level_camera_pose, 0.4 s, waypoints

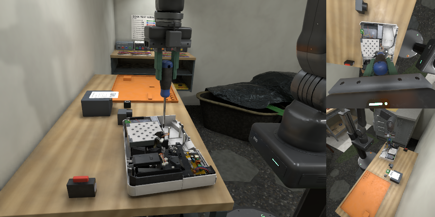R 14 135 523, 1 100 1, 93 -1 37, 32. Camera 379, 2 41 91, 100 -5 0
R504534381501600501593499537032

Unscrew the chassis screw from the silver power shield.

R504536381501600501600499501023
